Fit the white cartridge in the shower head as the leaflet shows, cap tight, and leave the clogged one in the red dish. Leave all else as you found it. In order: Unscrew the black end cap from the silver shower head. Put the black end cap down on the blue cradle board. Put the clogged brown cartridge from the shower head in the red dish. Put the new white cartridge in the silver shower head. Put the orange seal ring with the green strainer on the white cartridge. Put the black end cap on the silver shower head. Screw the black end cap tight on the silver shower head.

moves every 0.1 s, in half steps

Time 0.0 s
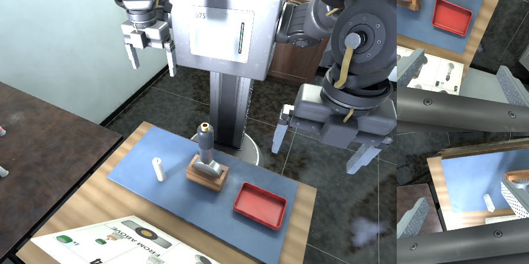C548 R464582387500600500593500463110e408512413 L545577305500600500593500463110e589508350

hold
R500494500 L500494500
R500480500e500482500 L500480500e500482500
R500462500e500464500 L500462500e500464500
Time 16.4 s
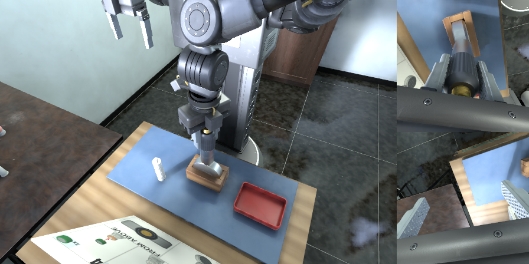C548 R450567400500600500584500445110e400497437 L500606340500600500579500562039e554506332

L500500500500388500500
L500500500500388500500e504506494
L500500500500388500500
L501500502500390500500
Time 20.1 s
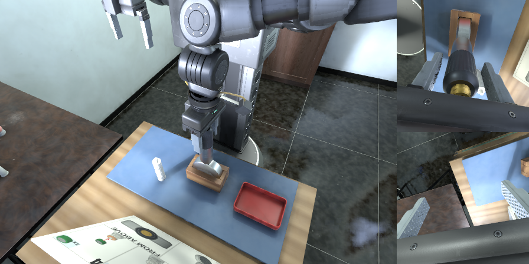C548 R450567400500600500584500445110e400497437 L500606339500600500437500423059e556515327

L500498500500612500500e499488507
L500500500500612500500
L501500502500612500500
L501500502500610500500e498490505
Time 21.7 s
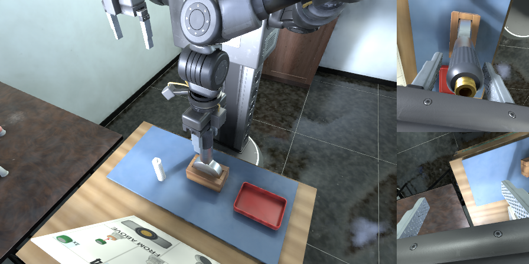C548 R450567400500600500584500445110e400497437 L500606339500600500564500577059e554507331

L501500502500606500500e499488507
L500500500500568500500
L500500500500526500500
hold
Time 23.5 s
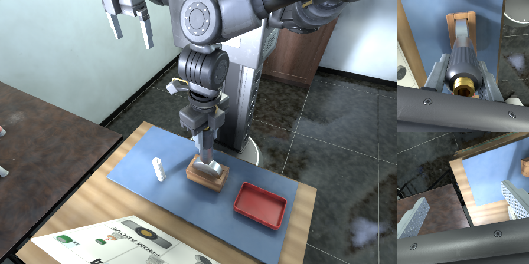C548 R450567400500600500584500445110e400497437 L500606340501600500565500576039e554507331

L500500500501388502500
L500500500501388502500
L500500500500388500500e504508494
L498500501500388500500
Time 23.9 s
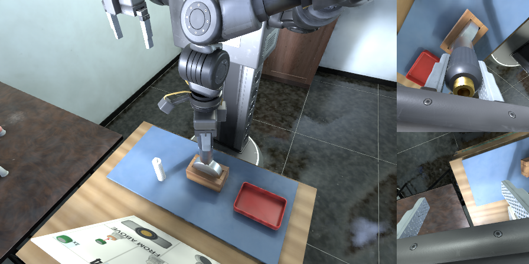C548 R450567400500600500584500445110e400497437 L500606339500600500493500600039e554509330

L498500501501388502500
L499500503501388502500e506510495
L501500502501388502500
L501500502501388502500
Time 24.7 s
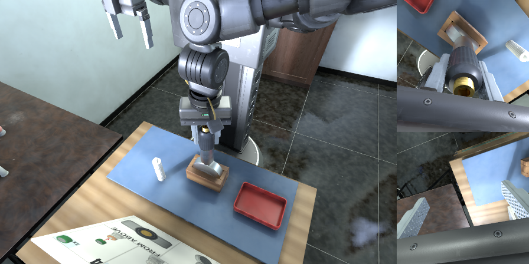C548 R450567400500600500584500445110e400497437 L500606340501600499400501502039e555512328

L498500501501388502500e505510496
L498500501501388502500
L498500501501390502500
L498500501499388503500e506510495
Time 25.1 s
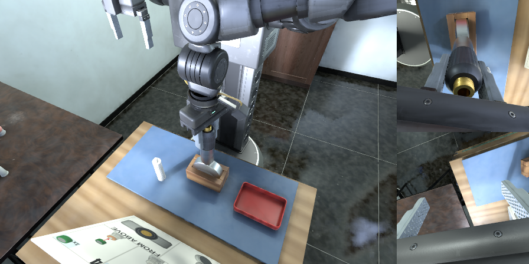C548 R450567400500600500584500445110e400497437 L500606340501600500435501424039e555514327

L498500501499388503500
L498500501499388503500
L497500499501388502500e505506496
L497500499501396502500
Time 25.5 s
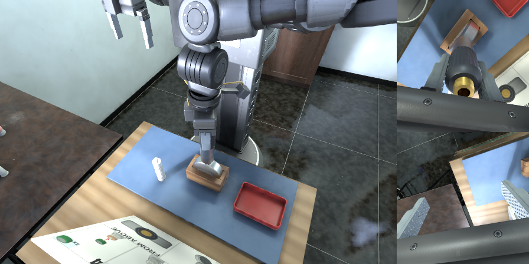C548 R450567400500600500584500445110e400497437 L500606340501600500508500400039e555516326

L498500501499432503500
hold
hold
hold
L498500501501500502520
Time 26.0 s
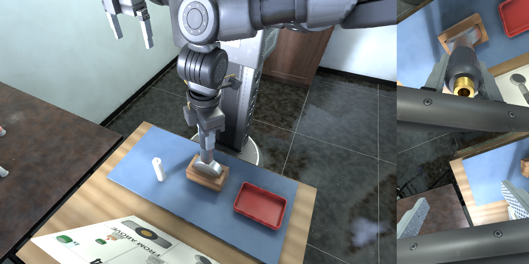C548 R450567400500600500584500445110e400497437 L500606340501600500537500407039e555516326

hold
hold
hold
hold
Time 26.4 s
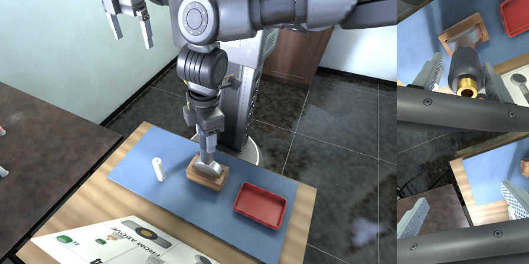C548 R450567400500600500584500445110e400497437 L499606340501600500537500407059e555517326

L502500499
L502500499500524500500
L500500500500564500500
L500498500500598500500
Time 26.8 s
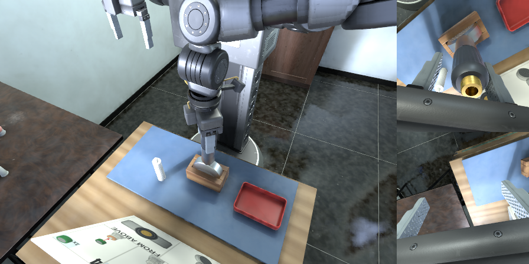C548 R450567400500600500584500445110e400497437 L500606340500600500518500402059e556516326

L500500500500610500500e500488504
L502500499500612500500
L500500500500612500500
L500498500500612500500e500490504
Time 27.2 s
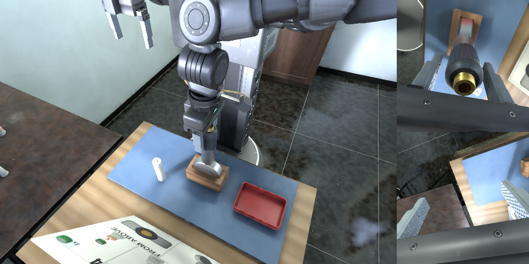C548 R450567400500600500584500445110e400497437 L500606340500600500444500417059e556515327

L500500500500610500500
L500500500500610500500
L500500500501612502500e501488506
L500500500501612502500
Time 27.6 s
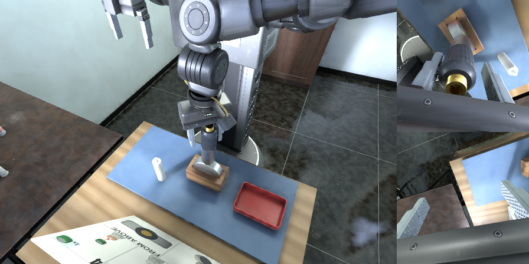C548 R450567400500600500584500445110e400497437 L500606340500600500402500481059e555513328

L500500500500610500500
L500500500500610500500
L500500500500610500500e498490505
L500500500498612501500
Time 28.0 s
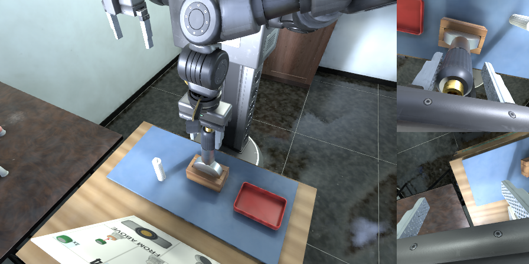C548 R450567400500600500584500445110e400497437 L500606340500600500417500556059e555511329

L500498500498612501500
L500498500500610500500e499488507
L500498500500610500500
L500500500500612500500
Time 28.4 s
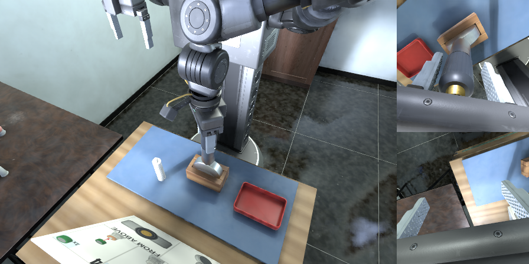C548 R450567400500600500584500445110e400497437 L500606340500600500481500598059e555509330

L500500500500612500500e498488505
L500500500500612500500
L500498500500610500500
L501500502500610500500e497490508
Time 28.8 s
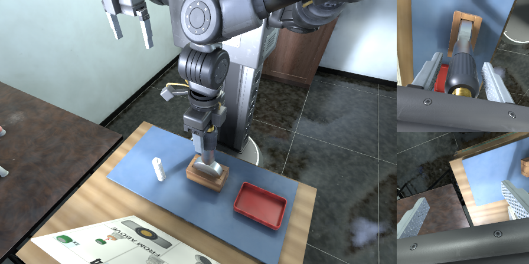C548 R450567400500600500584500445110e400497437 L500606339500600500556500583059e554507331

L500500500500610500500
L500500500500590500500
L500498500500546500500
hold
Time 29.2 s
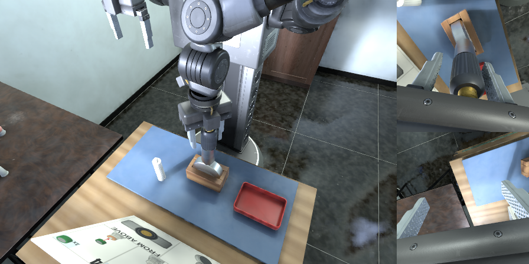C548 R450567400500600500584500445110e400497437 L500606339500600500593500537059e554505332

hold
L500500500502500499460
L500500500500500500460
L500500500500500500460
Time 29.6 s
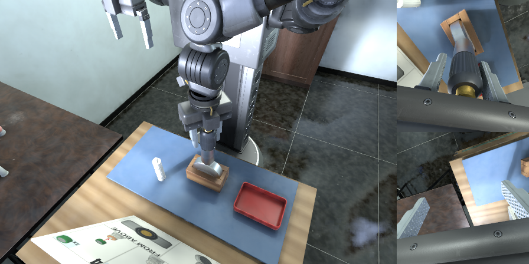C548 R450567400500600500584500445110e400497437 L500606339500600500593500537041e554505332

L500500500500500500460
L500500500500492500490
L500500500500456500490
L501500502500416500490e503504497
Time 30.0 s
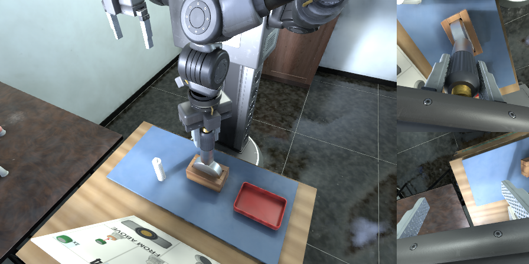C548 R450567400500600500584500445110e400497437 L500606340500600500588500547039e554506332

L500500500500394500500
L500500500500390500500
L500500500500388500500
L501500502500388500500e505506496
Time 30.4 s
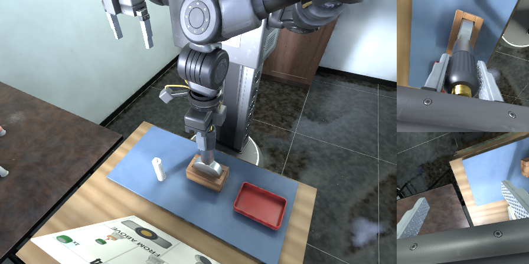C548 R450567400500600500584500445110e400497437 L500606339501600500531500595039e554508331

L499500503501388502500
L499500503501388502500
L498500501500388500500
L500500500501388502500e505506496
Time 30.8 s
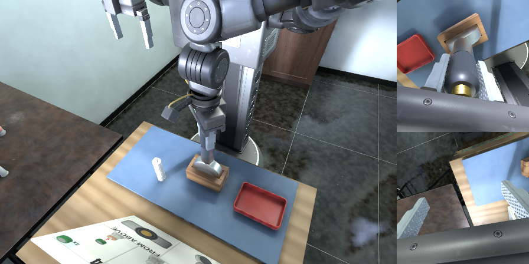C548 R450567400500600500584500445110e400497437 L500605340501600500454500589039e555510329

L498500501501390502500
L499500503500390500500
L499500503500388500500
L499500503501388502500e506508495
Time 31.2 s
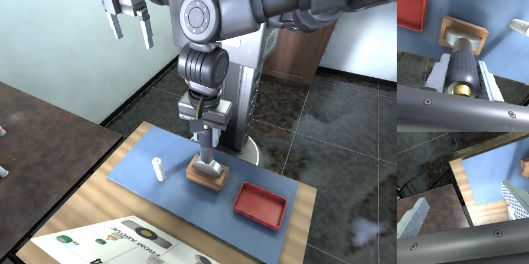C548 R450567400500600500584500445110e400497437 L500605340501600500405501531039e555511328

L498500501501388502500
L498500501501390502500
L498500501501388502500
L498500501501388502500e505508496
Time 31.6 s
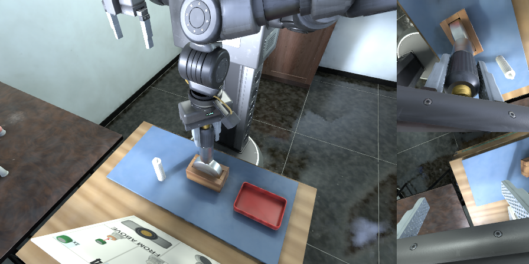C548 R450567400500600500584500445110e400497437 L500605340501600500411500455039e556513327

L498500501501388502500
L498500501500388500500
L498500501500390500500
L498498501501388502500e505508496
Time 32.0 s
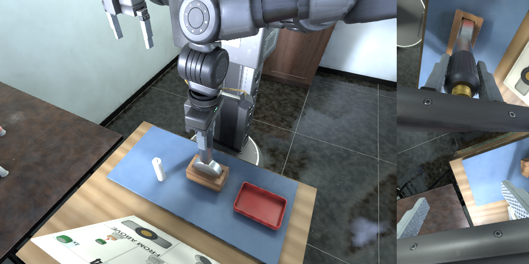C548 R450567400500600500584500445110e400497437 L500605340501600500460500408039e556515326

L498500501499388503500
L498498501499396503500
L500496500500432500500
L499492498500472500500
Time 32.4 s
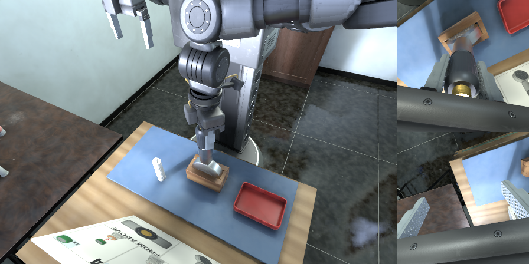C548 R450567400500600500584500445110e400497437 L500605340500600500535500406039e556517326

L500492500e501486506
L500492500500500500500e500480509
Le499484507
hold
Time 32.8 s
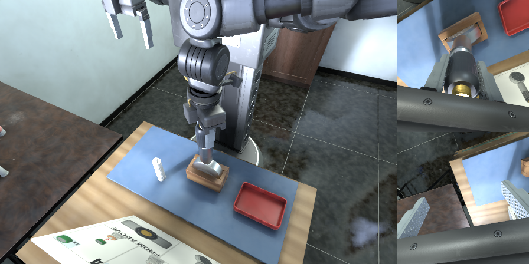C548 R450567400500600500584500445110e400497437 L500603340500600500537500407039e556514327

hold
L500478500
L503454501
L509422505e522442529
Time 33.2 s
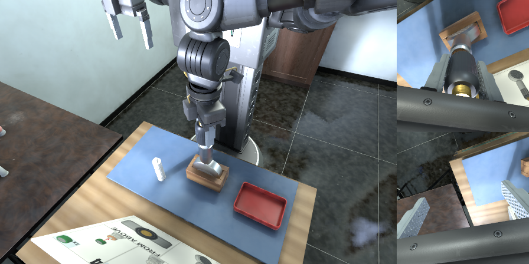C548 R450567400500600500584500445110e400497437 L500599339500600500537500407039e557511328

L523410507e536426541
L555430510e565442532
L589466512
L608500510
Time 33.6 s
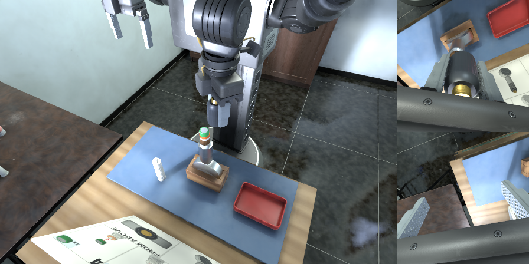C548 R450567401500600500584500445110e400497437 L510586341500600499537500407039e570501334

L610522510
L590554510
L563582509e540550477
L531600506e504558470
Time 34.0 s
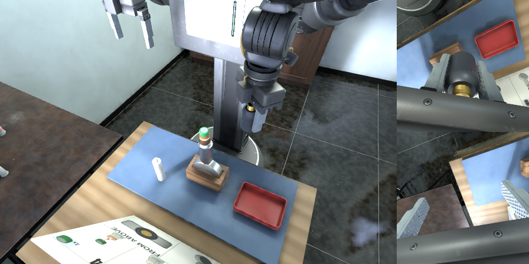C548 R451567400500600500584500445110e400497437 L528596343500600500537500407039e586508331

L511606504e482564464
L501610502
L501612502
L503614501
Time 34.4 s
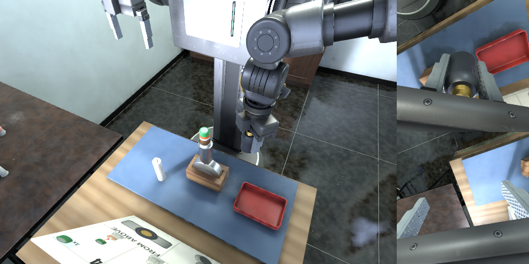C548 R450567400500600500584500445110e400497437 L530615343500600500537500407039e581523323

L503610501
L500594500
L499578498
L499556498
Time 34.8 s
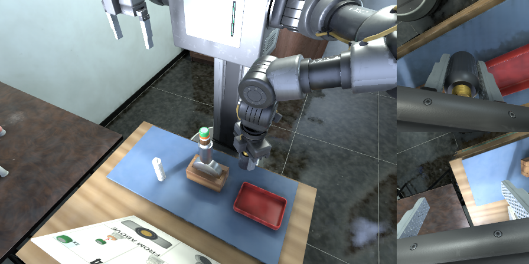C548 R450567400500600500584500445110e400497437 L530638343500600500537500407039e576539319

L500534500
L500516500
hold
hold
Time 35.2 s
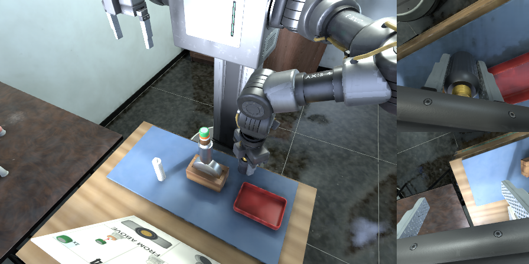C548 R450567400500600500584500445110e400497437 L530643343500600500537500407039e576543318

hold
L498510501
L499522503
L501526502
L502520499
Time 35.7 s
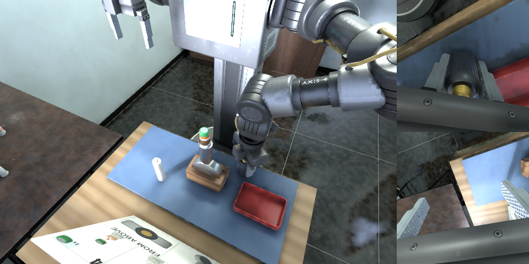C548 R450567400500600500584500445110e400497437 L530646343500600500537500407039e575546318

L500514500
L500510500
L500506500
hold
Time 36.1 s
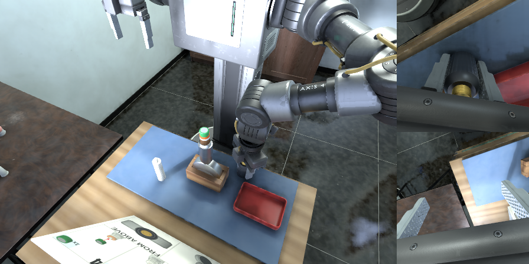C548 R450567400500600500584500445110e400497437 L530649343500600500537500407039e575548317

hold
L500502500500500500516
hold
hold
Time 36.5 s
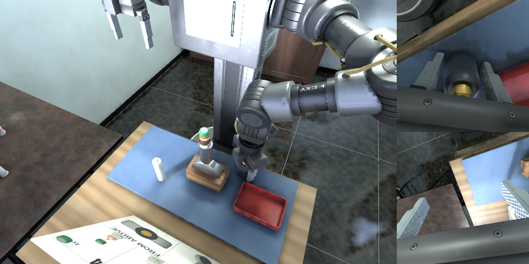C548 R450567400500600500584500445110e400497437 L530649343500600500537500407055e575548317

hold
L501486502
L499464503
L498434501
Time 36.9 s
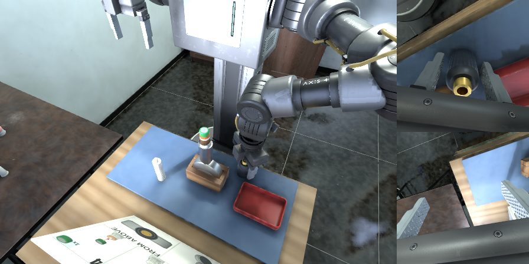C548 R450567400500600500584500445110e400497437 L530644343500600500537500407055e576546318

L497406499e512422512
L500388500e522408519
L501382502e524408524
L501384502e527414530
